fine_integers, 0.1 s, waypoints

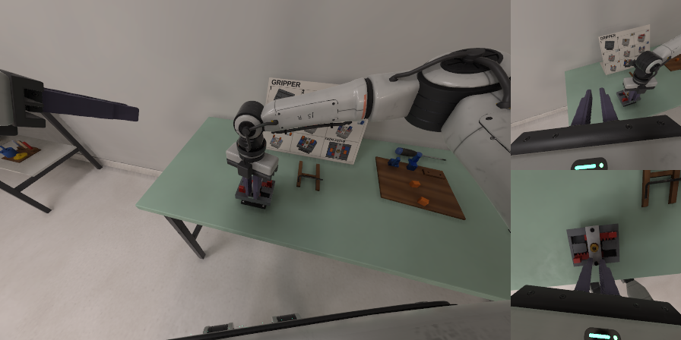R 460 -36 82, 0 0 -100, -58 -81 0, 17. L 455 191 376, 69 -43 -58, -53 -85 0, 19. Base. Head -7 48. Camera 149 -9 530, 67 -8 -74, -11 -99 0
45973,-3608,8151,29872,-9631,-64,1681,45471,19076,37645,24894,-7141,12774,1884,0,0,0,-1144,8309

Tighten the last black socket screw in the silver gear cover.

45959,-3627,8129,30865,-5788,49,1681,45439,19009,37598,24928,-7149,12762,1884,0,0,2,-1129,8310
